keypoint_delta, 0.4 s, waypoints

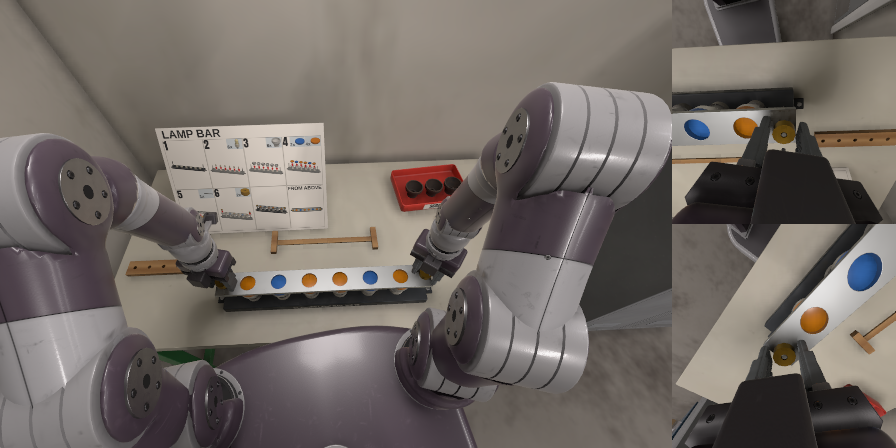R 210 634 290, 0 100 1, -82 0 57, 38. L -261 636 267, 0 100 -1, -98 0 18, 38. Base. Camera 743, 0 83 56, 100 0 0

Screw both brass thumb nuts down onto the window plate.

R500501500469499523531500479 L501499500536500492461501506 B500500500
